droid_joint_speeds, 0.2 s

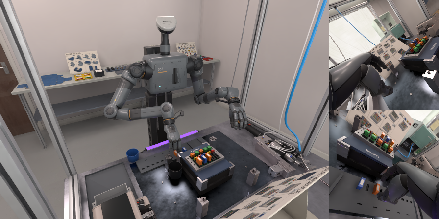R joints 15 44 -50 127 4 -86 72, 477 -130 67, 0 0 -100, 99 -15 0, 19, tips 17 22 124, 26 71 125, 6 44 75, -13 41 67. L joints -4 13 -2 130 29 -61 -11, 549 205 163, 42 -20 -88, -81 35 -47, 55, tips 17 -11 124, 27 -82 125, 6 -83 125, -16 -84 121. Torso joints 672. Base. Camera 1126 -445 692, -82 33 -47, 38 92 -3

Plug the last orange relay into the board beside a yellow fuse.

[-0.04, 0.02, -0.02, -0.02, -0.03, 0.09, -0.02, 0.80, 0.000, 0.000, 0.000, 0.000, 0.000, 0.000, 0.000, 0.000, 0.000, 0.000, 0.000, 0.000, 0.00, 0.00, 0.00, 0.01, 0.00, 0.00, 0.00, 0.42, 0.000, 0.000, 0.000, 0.000, 0.000, 0.000, 0.000, 0.000, 0.000, 0.000, 0.000, 0.000, 0.000, 0.000, 0.000, 0.00]
